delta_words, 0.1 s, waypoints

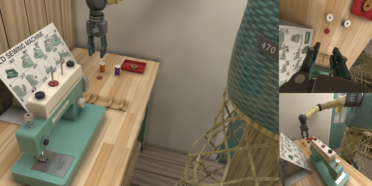R -152 519 1040, 0 100 0, 98 -1 -22, 42. Base. Camera 694, 5 58 81, 100 -9 0

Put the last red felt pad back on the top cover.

R right 1 down 63 away 45 tipaway 0 B500500500
